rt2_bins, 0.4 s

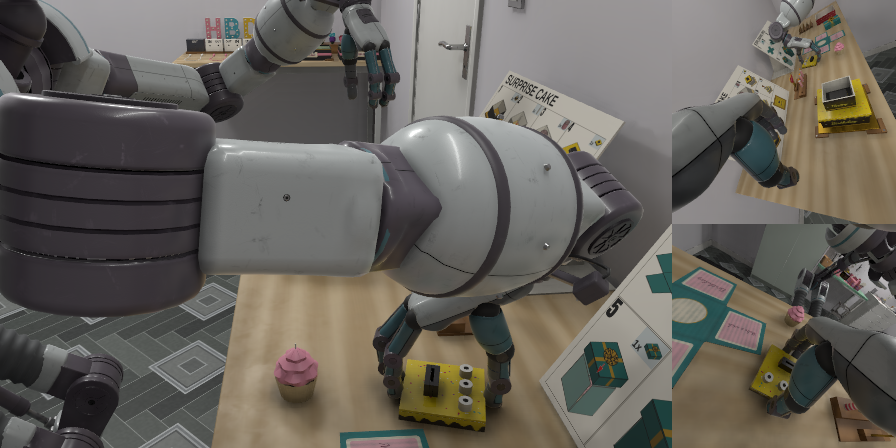R 688 -395 800, 0 0 -100, -94 35 0, 87, tips 22 4 153, 30 112 155, 6 112 155. L 716 240 1004, 0 0 -100, -37 93 0, 68, tips 22 -14 153, 30 -102 155, 6 -102 154. Base. Camera 487 -912 1239, 14 91 -40, 99 -15 0

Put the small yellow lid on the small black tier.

0 128 128 137 128 128 128 99 128 128 128 128 128 128 128 128 128 128 128 128 128 128 128 108 128 128 128 128 128 128 128 128 128 128 128 128
